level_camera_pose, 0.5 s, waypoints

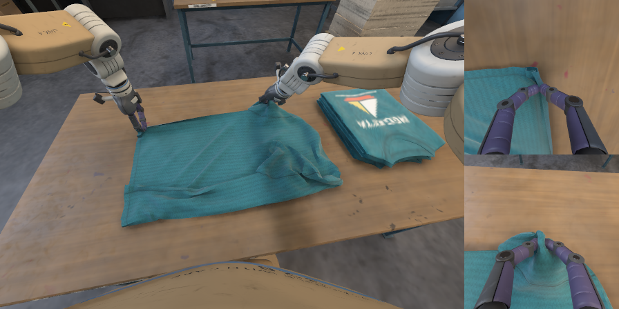R 143 424 560, -10 78 61, 99 0 16, 2, tips 0 -10 147, 0 9 147. L -314 439 445, -1 100 8, -16 -8 98, 0, tips 0 4 146, 0 -11 146. Base. Head 0 54. Camera 481, 0 81 58, 100 0 0
R536606390490578561599500516002t500500500i500500500 L421610361499600508484492598000t500500500i500500500 B500500500 E500500

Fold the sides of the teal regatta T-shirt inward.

R537596383490575566599500516000t500527484i500464476 L422603357498599514485486598000t500475484i500536478
